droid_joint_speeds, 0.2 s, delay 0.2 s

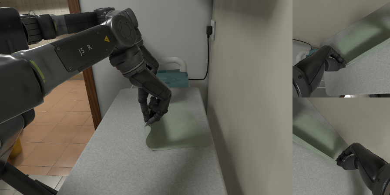R joints 85 28 -82 97 64 -81 55, 507 -62 983, -19 -5 -98, 96 22 -20, 0, tips 15 39 125, 23 48 125, 8 49 126, -10 43 56, -22 42 51. L joints 93 46 -90 111 71 -86 78, 455 177 983, -28 -6 -96, -93 -22 29, 0, tips 15 -39 126, 23 -48 125, 8 -49 127, -10 -43 56, -22 -42 51. Torso joints 314. Camera 575 -519 1254, -15 90 -42, 99 13 -7

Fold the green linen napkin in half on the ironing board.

[-0.05, -0.65, 0.01, -1.43, 0.19, 0.05, -0.79, 1.00, 0.000, 0.000, 0.000, 0.000, 0.000, 0.000, 0.000, 0.000, 0.000, 0.000, 0.000, 0.000, 0.000, 0.000, 0.000, -0.17, -0.50, 0.04, -1.37, 0.36, -0.08, -0.89, 1.00, 0.000, 0.000, 0.000, 0.000, 0.000, 0.000, 0.000, 0.000, 0.000, 0.000, 0.000, 0.000, 0.000, 0.000, 0.000, 0.000]
